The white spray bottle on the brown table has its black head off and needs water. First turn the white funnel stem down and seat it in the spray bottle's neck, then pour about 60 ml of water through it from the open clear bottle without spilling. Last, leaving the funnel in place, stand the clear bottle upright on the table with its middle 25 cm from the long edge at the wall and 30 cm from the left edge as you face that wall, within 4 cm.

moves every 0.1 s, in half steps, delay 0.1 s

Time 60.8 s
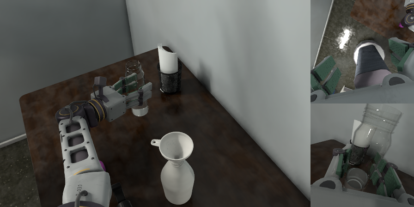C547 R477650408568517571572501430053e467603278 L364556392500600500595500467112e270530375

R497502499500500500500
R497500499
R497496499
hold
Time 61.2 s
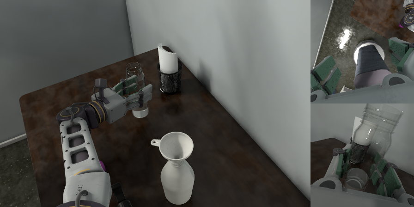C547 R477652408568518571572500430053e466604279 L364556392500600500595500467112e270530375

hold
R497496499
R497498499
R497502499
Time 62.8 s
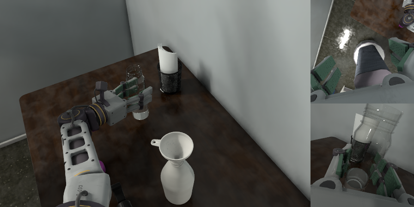C547 R477654408569517571572500430053e466605279 L364556392500600500595500467112e270530375

hold
hold
hold
R497496499500500500515
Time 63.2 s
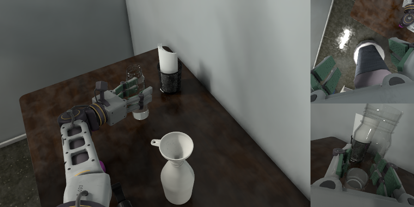C547 R477654408569517571572500430053e466604279 L364557392500600500595500467112e270530375

R499496498500500500505
hold
hold
R497496499500500500514
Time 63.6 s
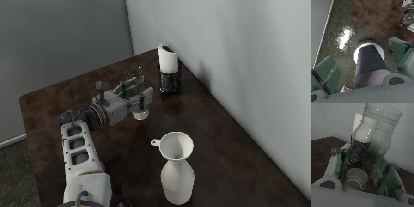C547 R477654408569517571572500430058e466604279 L364556392500600500595500467112e270530375

hold
hold
hold
R497496499500500500518
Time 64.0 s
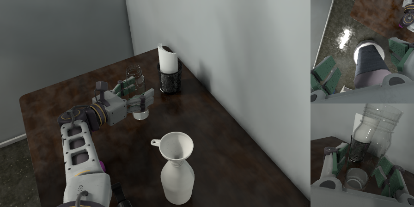C547 R477654408569518571572500430072e466604279 L364556392500600500595500467112e270530375

hold
hold
hold
R497494499500500500522
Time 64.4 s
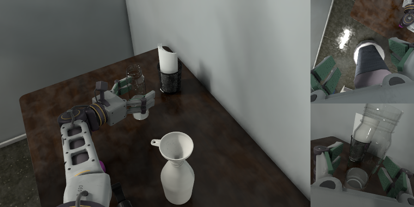C547 R477654408568518571572500430090e466604279 L364556392500600500595500467112e270530375

R496494495
R493492492
R489492487
R483490483
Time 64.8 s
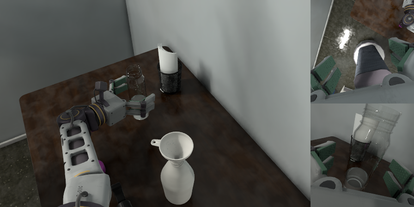C547 R476654407568518571572500430112e466604278 L364556392500600500595500467112e270530375

R477486475
R471482470
R466478468
R465472466
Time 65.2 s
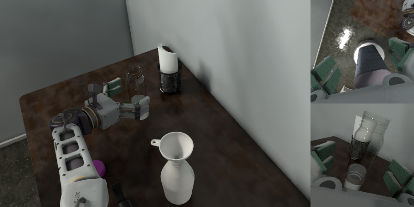C547 R471652402568518571572500431112e467603274 L364556392500600500595500467112e270530375

R465464466
R467456466
R467448466
R468444467
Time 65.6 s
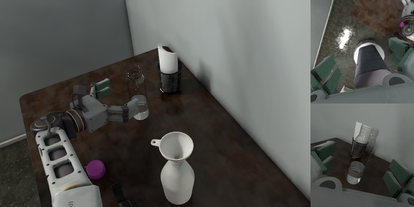C547 R464644395568518571572500431112e469600269 L364556392500600500595500467112e270530375

R470440473
R477434479
R481430484
R482432488
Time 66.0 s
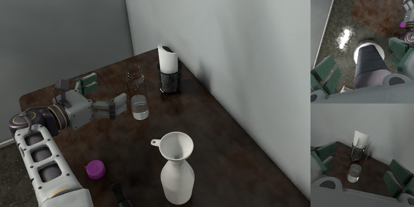C547 R459634390568518571572500431112e469597265 L364556392500600500595500467112e270530375

R487434488
R492434490
R493440494
R493448494
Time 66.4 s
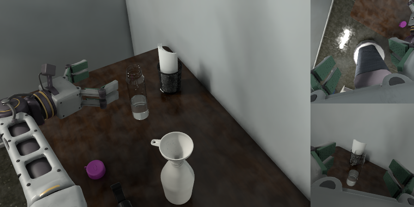C547 R457620388568518571572500430112e470593263 L364556392500600500595500467112e270530375

R496460495e502486499
R497470497e501490502
R497480499e500496504
Re500500504
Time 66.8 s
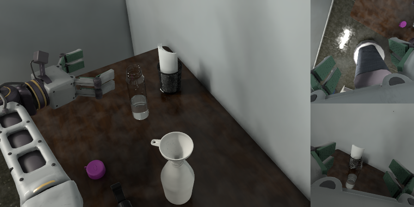C547 R456611387568518571572500430112e470590262 L364556392500600500595500467112e270529375

hold
hold
hold
hold
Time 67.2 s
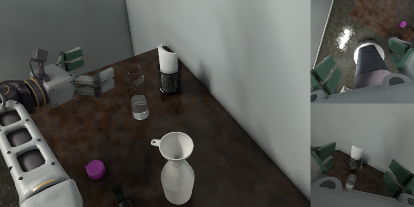C547 R456611387568518571572500430112e470590262 L364557392500600500595500467112e270530375

hold
hold
hold
hold
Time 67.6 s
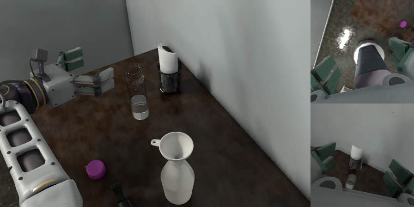C547 R456611387568518571572500430112e470590262 L364556392500600500595500467112e270530375

hold
hold
hold
hold
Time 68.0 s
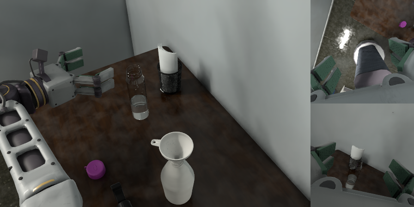C547 R456611387568518571572500430112e470590262 L364556392500600500595500467112e270530375

hold
hold
hold
hold
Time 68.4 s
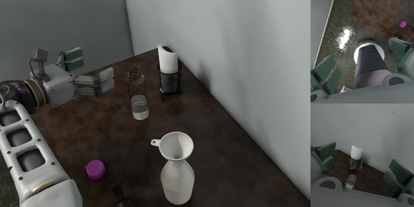C547 R456611387568518571572500430112e470590262 L364556392500600500595500467112e270530375

done
